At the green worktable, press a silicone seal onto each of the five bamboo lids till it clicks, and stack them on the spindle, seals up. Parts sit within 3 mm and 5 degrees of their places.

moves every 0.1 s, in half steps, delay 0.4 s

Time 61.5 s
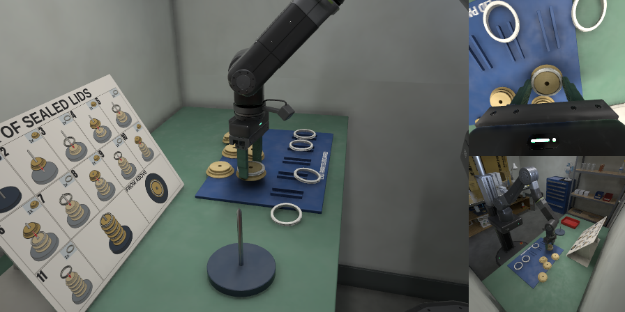C527 R505609447500600500455500411062e556476424

R501480491500498500500
R498474487
R498464480500496500500
R498452473500494500500
R497440458500494500500
R498436447500494500500
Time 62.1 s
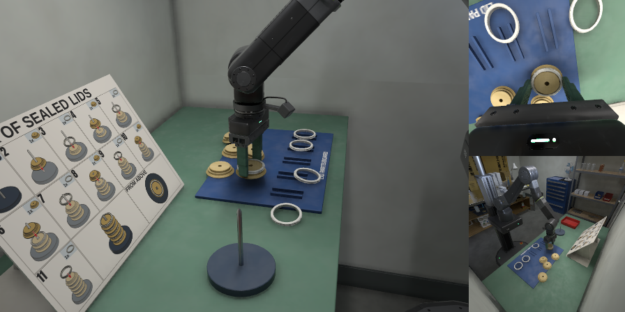C527 R505606445500600500456500410062e558474423

R494446433498494499500
R492458425498494499500
R492466422499494502500
R493470423499494502500
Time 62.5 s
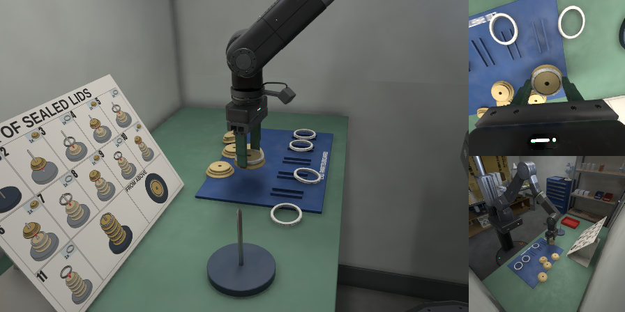C527 R503593436500600500460500408062e564466417

R496474422500494500500
R497476421498494499500
R497476418498492499500
R497478418499492502500
